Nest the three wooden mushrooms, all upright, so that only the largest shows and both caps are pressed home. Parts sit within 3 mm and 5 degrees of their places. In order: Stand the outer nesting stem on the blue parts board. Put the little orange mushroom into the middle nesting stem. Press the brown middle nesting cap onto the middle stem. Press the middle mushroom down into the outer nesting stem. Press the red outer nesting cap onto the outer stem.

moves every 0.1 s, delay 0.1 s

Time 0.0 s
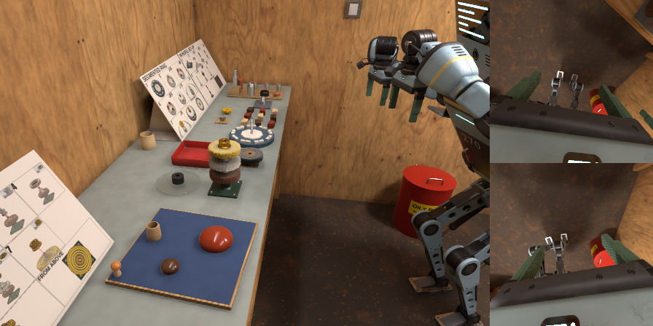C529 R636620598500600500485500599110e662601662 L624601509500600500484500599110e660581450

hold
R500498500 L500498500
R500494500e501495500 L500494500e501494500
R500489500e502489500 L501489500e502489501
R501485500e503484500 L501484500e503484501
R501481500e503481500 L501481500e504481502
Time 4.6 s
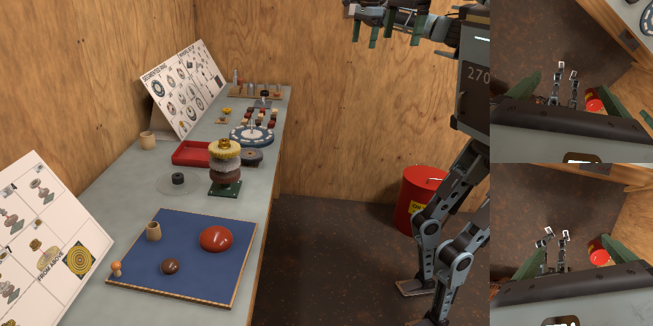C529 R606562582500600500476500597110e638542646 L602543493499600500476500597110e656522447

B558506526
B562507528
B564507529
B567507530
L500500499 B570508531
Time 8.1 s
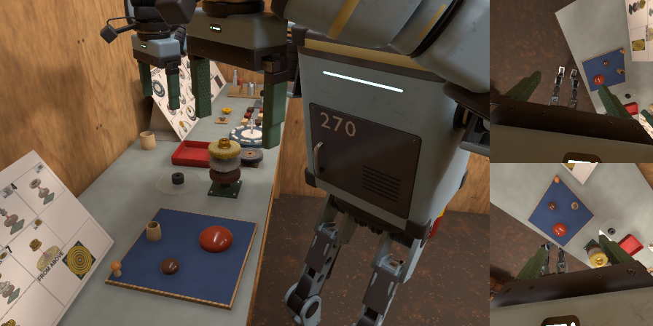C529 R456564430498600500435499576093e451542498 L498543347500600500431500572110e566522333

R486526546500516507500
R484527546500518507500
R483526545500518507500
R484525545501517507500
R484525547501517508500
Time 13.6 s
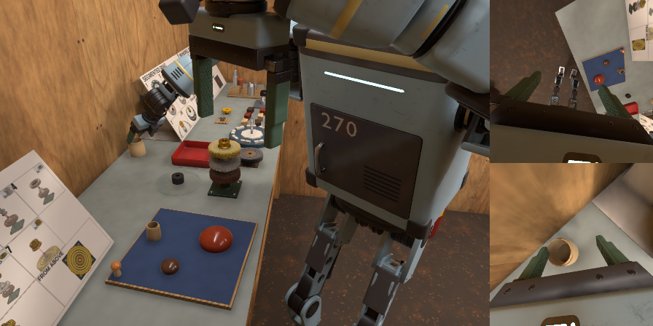C529 R400645555452581534563504578091e485554550 L498543347500600500431500572110e566523333

R504496502
R504494501
R502490500501500499485
R500489499500500500506
R500491494500497500500
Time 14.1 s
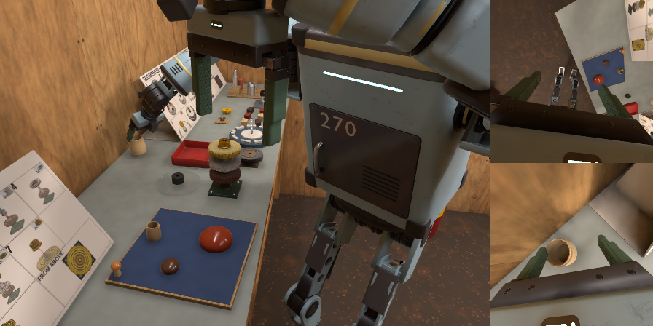C529 R401641555456582536563500578090e486553551 L498543347499600500431500572110e566522333

R501494488500493500500
R502496485501491500500
R503496485500491500500
R502497487500493500500
R501498492500495500500
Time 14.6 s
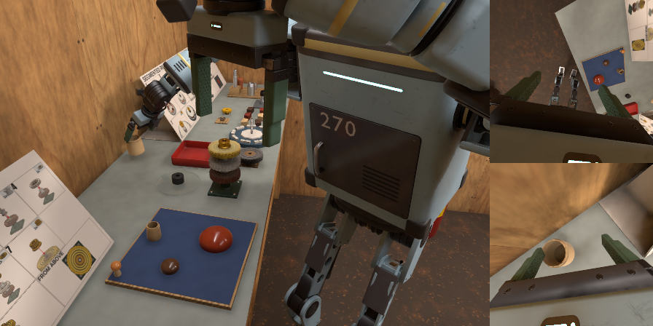C529 R402638548451582530553500585110e489552553 L498543347500600500431500572110e566522333

R500500495500497499500
hold
R500500499500499500500
hold
hold
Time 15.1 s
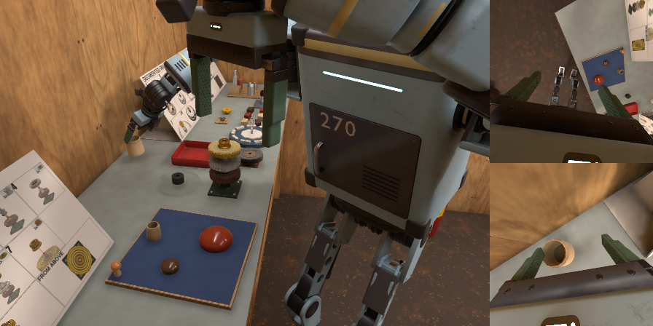C529 R402638546450582528549500587110e490551553 L498543347500600500431500572110e566522333

hold
hold
R502499483500495501500 L498507502501504502490e504501496
R504496465499489501500e504502502 L496514504501509505500e510501491
R504494453498485501500e503502502 L496520504501512507500e513504487
R504495448498482502500e499501500 L496523505502514508500e513507485
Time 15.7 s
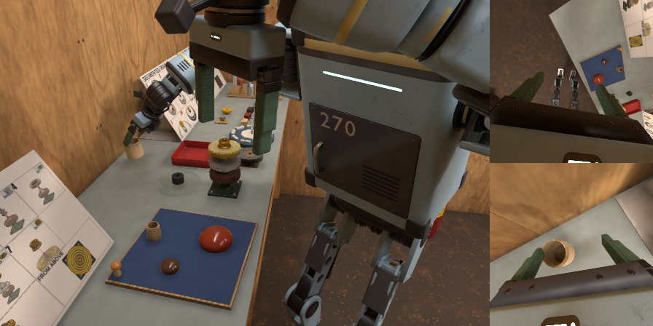C529 R403637537447582522540501592110e491551554 L497547348495600501438496578100e568522331

R503494444498481502500e496500498 L494524506502516509500e512512485
R504495443498481501500e492502495 L494526506502516509500
R504493441498481502500e493502496 L494524506502516509500
R506493443498481502500 L495525506502516509500
R507491444498482502500 L495525506502516509500
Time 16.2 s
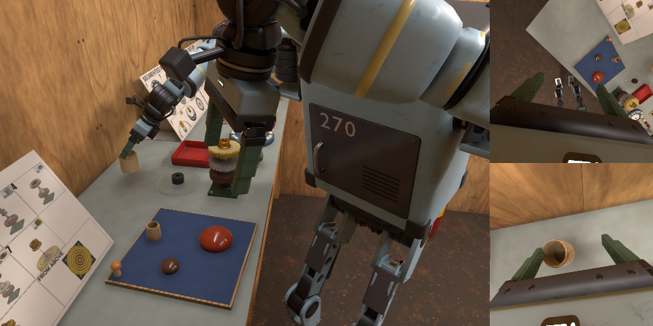C529 R405633506440580499505505600110e489552552 L494560352480598508464485592100e574530323

R508491445498482502500 L496525506502515509500
R509493445498481501500 L495526506502515509500
R512494444498481501500 L494525507502516508500
R516495447498481501500 L495524507502516508500
R519496452499481500500 L497523507502515509500
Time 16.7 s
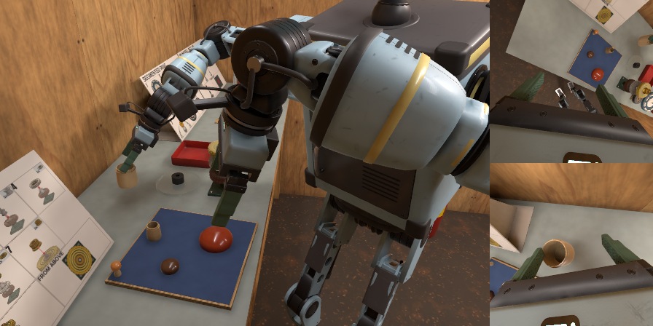C529 R411629476442578476471508595110e482553548 L491573355468593519496479598100e578543318

R522495455500481500500 L498524508502515509500
R524494458500481500500 L498524509502516509500
R525494460500482500500 L497524509502516509500
R527494461500481500500 L496523508502515509500
R527494461499481500500 L496523508502515509500
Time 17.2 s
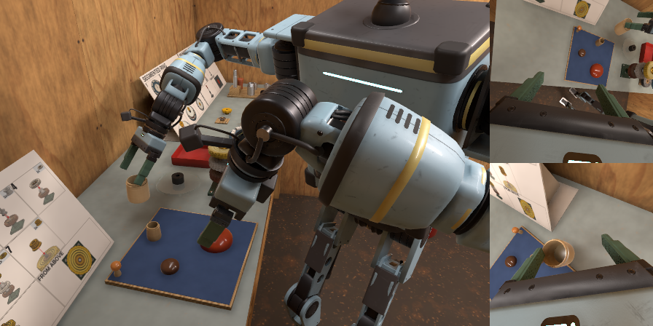C529 R423626453454578458440508580110e476554543 L490586360461586532528478593100e582556315

R528495460499481499500 L497524509502516509500
R528495459500481499500 L497524509502516509500
R528495459500481500500 L497524508502516509500
R530496460500481500500 L498524508502515509500
R531498462500482500500e482502477 L499524508502515508500
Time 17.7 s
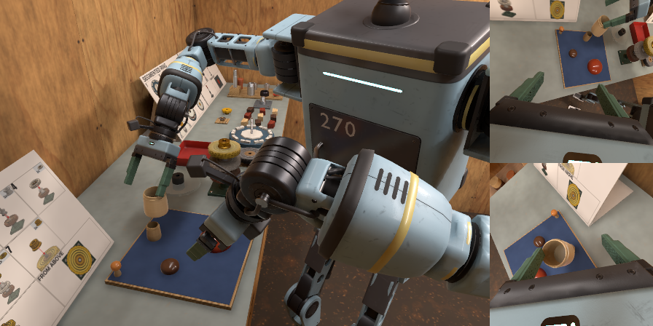C529 R439623431472578444416508553110e469556535 L488599364459578547557482580100e584569316

R530499462500482500500 L499524508502516508500
R528500463499481500500 L498524507501516509500
R529506465500481499500 L498525506502515509500
R528506466500481500500 L498523506502515509500
R529507467500481500500 L499524509502516509500
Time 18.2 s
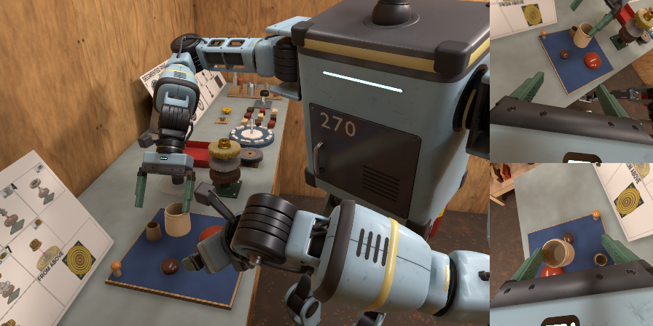C529 R455624412493578438403508521110e459558521 L488612368463570561580490560100e584581320

R530508469500482500500 L500526511502516509500
R531508470500482499500 L500530514503516507500
R530508471500482499500e489502465 L499534516504515505500
R523509476499485500500e491499468 L498531516504513503500
R516510481499489500500e492489469 L497526515504510502500
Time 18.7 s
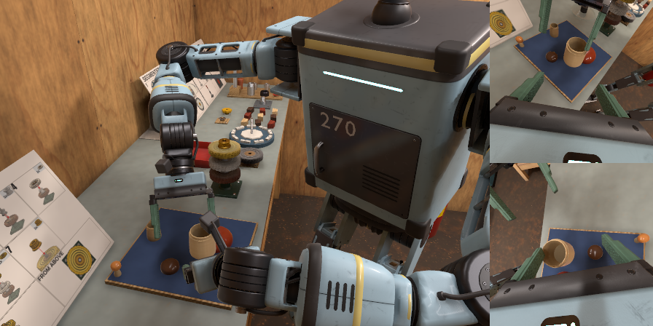C529 R471629395515578439401509487110e452561503 L487627375474561575594499534100e579592328

R512512485500492500500e492476464 L497522514504509501500
R508514486e495481467 L499520512503508501500
R505518488e498498476 L501518510502507501500
R503514493 L500511506501504501500
hold
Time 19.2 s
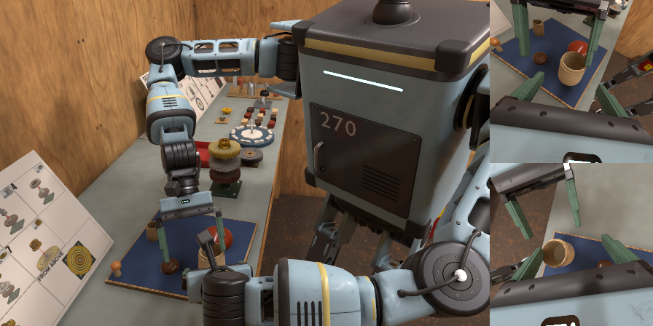C529 R476636387520578441403509478110e449555486 L487638381485556581598500519100e572596337

L499500500500500500500
R500499500
hold
hold
L499506509
L498512517
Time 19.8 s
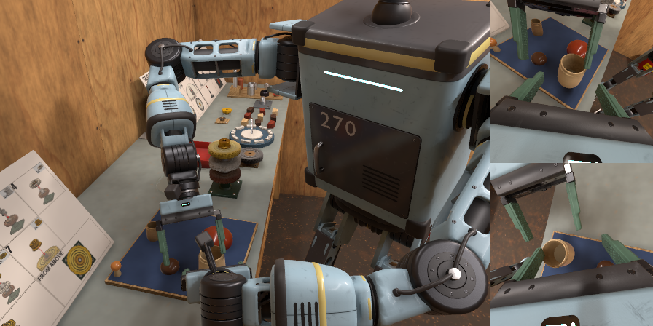C529 R476637387520578441403508479110e449556485 L486639382485556582598500518100e571597338

R500500500 L497515521
L497515519
L497514518
L497511515
L498506508
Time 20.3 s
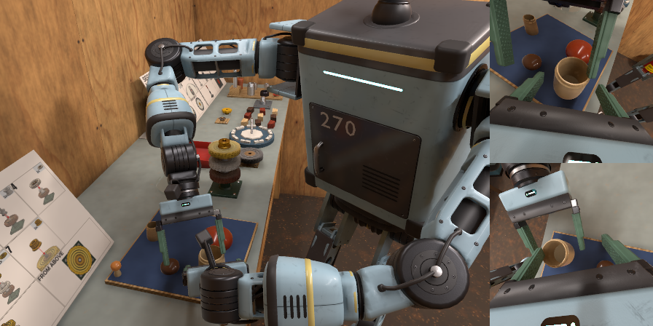C529 R476637387520578441403508479110e449556485 L485646391485556582598500518100e569601344

Le498499499
L500500500
L500499500500500500460
L500499500500500500460
L500500500500500500460
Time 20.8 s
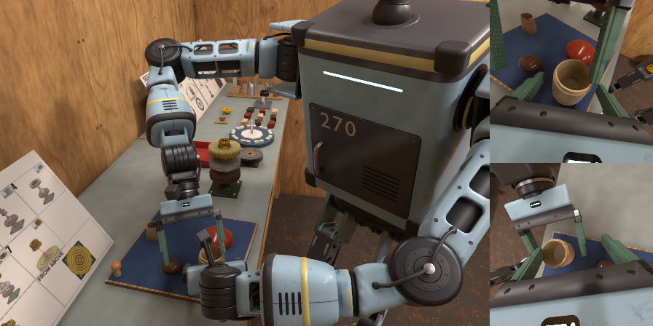C529 R476637387520578441403508478110e449556485 L484647394485556582598500518099e568601345

L500500500500500500462
hold
L500500500
hold
hold
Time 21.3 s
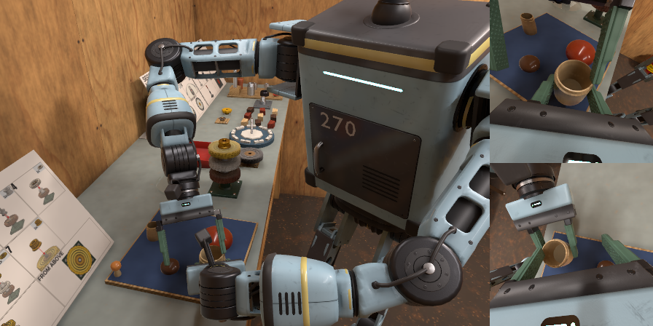C529 R476637387520578441403509478110e449556485 L484647394485556582598500518059e568601345

R500498500
R500496500
R500493499
R500492499
R501490499
R502489499
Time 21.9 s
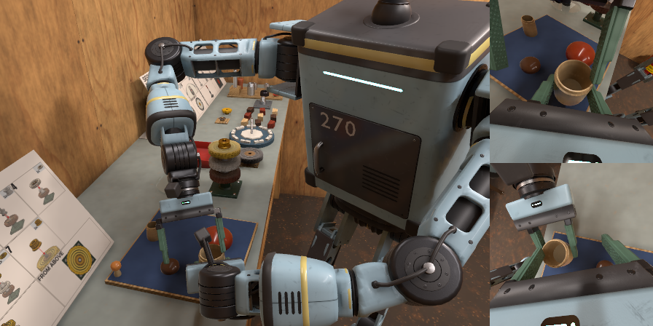C529 R476636387519578441403508478110e449556486 L484646394485555582598500518059e568601345

R502488499
R502487499
R502487499
R502486499
R503488499
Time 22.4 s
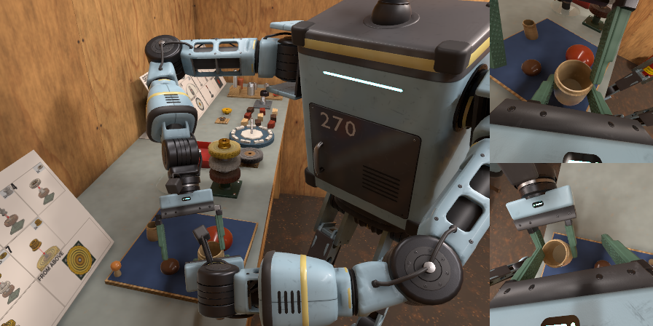C529 R475633387517579441402505478110e449554486 L484644394485554583598499518059e567600345

hold
hold
R504490499506500496500
R504490499513499497500
R504489500516499497500
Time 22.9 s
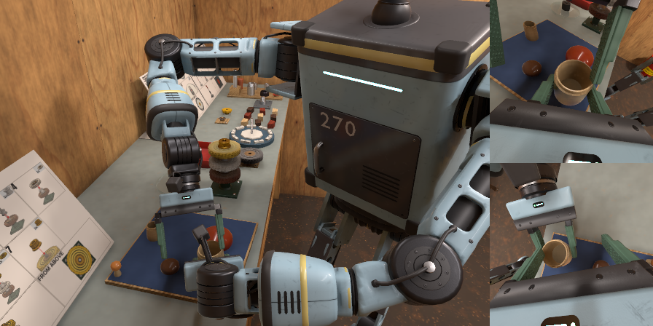C529 R475632387515582444402503478110e449553484 L484643394485554583598499518059e567600344

R504490501516499497500
R503489502517499498500e503482476
R503489502517499498500e504486476
R503488502518499497500e502505483
R503488502517499497500e500524491
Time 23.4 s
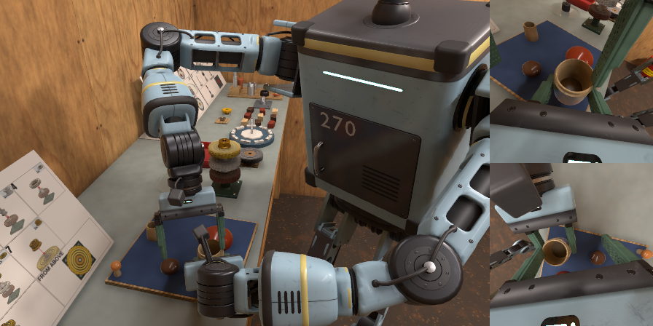C529 R475631386509595470402503478110e450544469 L484643394485553583598499518059e567600345

R502490503511500495500e499521497
R500501506506500496500e499512501
hold
hold
hold
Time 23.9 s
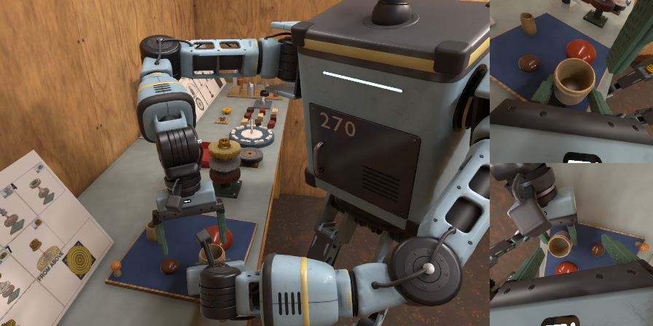C529 R476628386511598485403508478110e450551466 L484647394485556582598500518059e568601345

hold
R500502501
R501502502
R501502501
hold
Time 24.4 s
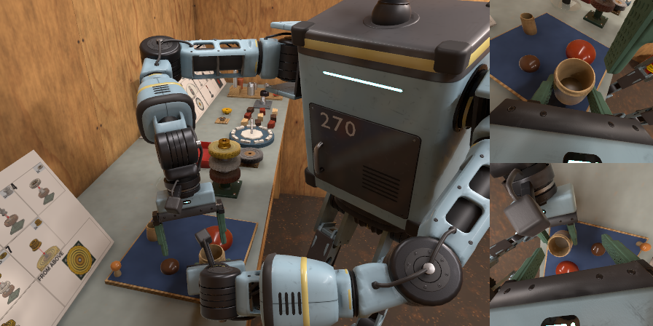C529 R476628387512598486403508478110e450551466 L484647394485556582598500518059e568601345

hold
hold
R483499505501505502460 L500507500499500501500
R465498510503510504460 L500514500497500502500
R452501514504514506460 L500515500
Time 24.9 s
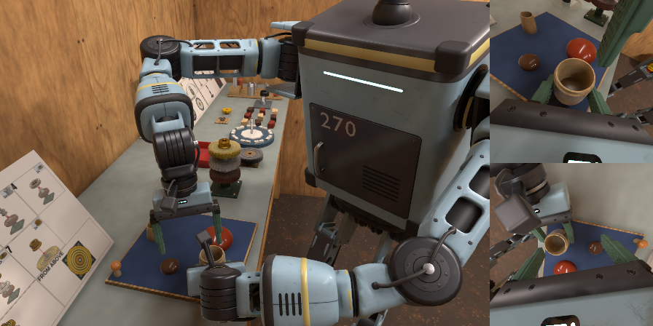C529 R472628388509599486402507483100e450551467 L484649393485557581598501518059e568601345

R449504515504516506460 L500512499499500501500
R456505513504517504463 L500508499
R467506510504518501500e500499502 L499504500
R473508507504518499500
R473509505503518499500 L500501500500500500536
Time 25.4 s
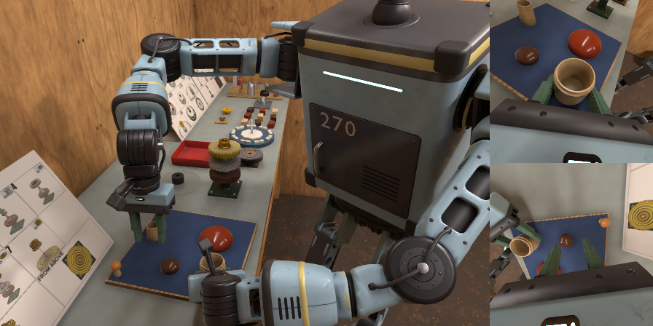C529 R449631395500600493401501514042e449551472 L484654393484558580598502518059e567603347

R473510504503518500500
R473510504503519500500
R475510502503517499500
R476510501503515499500
R482508501502512500500
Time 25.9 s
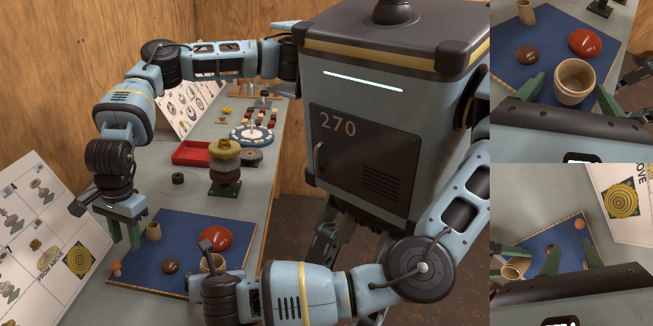C529 R435636396501600498411501545042e450554469 L484654393484558580598502518095e567603348

R487505502501509500500 L501498498
R493502502501505500500 L503489487
L505479475
L510472465
L515471462500499500500e518487470
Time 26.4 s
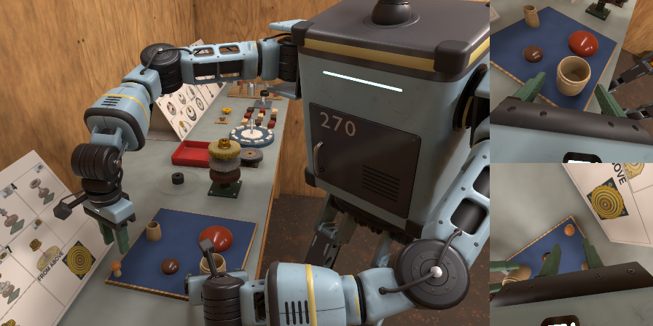C529 R430638397501600501417500555042e450556466 L486648386484558580598502518095e569601343

L519472462498494499500e529488465
L524475463497489498500e540491464
R500501500 L529479464497487497500e546492466
L531481464497486497500
L532482464496486497500
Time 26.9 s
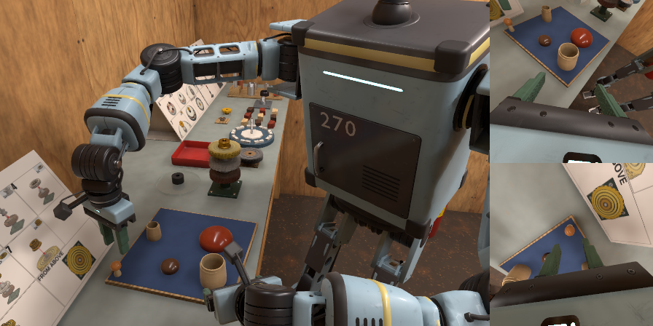C529 R430638397501600501416500555042e450556466 L498634366473562573594501534095e587595326

L532481463496486497500
L530482465497487498500
L526485468497489498500e537484486
L519488474498491498500e527485490
L512490482499494499500
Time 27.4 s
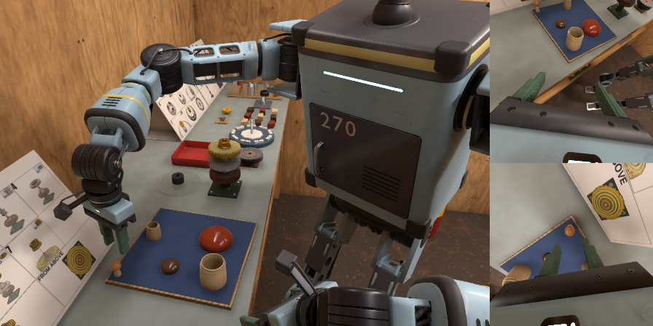C529 R430638397501600501416500555042e450556466 L514625348459568560583500556095e612588315

L506495491499497499500
L502499497
hold
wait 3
R500499500
R500498499
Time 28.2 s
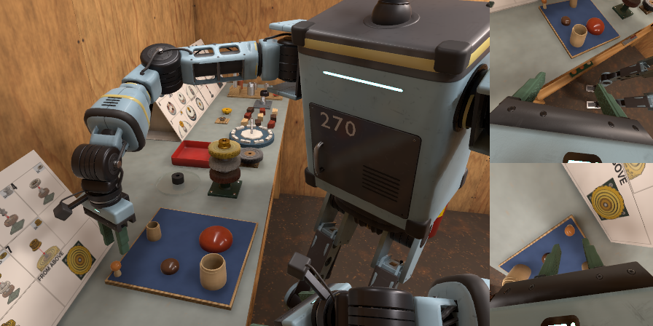C529 R430638397501600501416500555042e450556466 L516623344458569558581500559095e617585313

hold
R500499500
hold
hold
R497509494
R495518490
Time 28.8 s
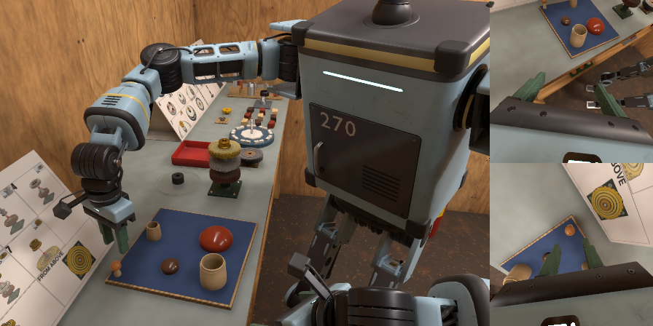C529 R430638397501600501416500555042e450556466 L516623344458569558581500559095e617585313

R496523491
R497522496
R499520499
R500516501
R500509501
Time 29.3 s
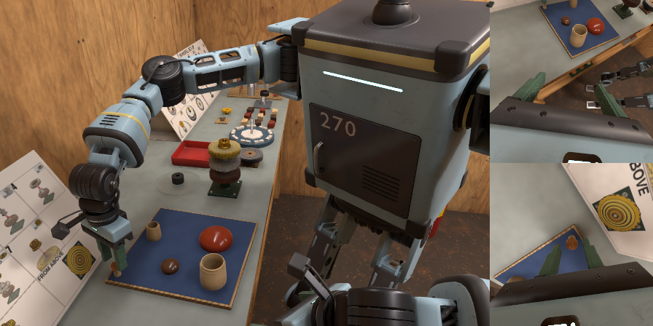C529 R428648393501600501416500555042e452563460 L516623344458569558581500559095e617585313

R500504500
hold
R500500500
R500499500500500500477
hold
